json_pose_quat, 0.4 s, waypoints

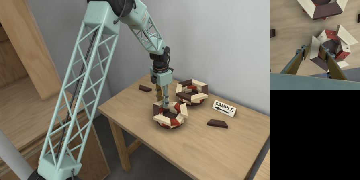R 774 161 103, 0 0 -100, -34 -94 0, 52. Base. Camera 44 -459 927, 52 62 -60, 70 -71 -13
{"arm": {"position": [0.774, 0.161, 0.103], "rotation": [0.001, -0.985, 0.173, 0.000], "gripper": 0.052}, "base": [0.000, 0.000, 0.000]}

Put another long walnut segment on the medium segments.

{"arm": {"position": [0.773, 0.161, 0.117], "rotation": [0.002, -0.985, 0.173, -0.001], "gripper": 0.053}}
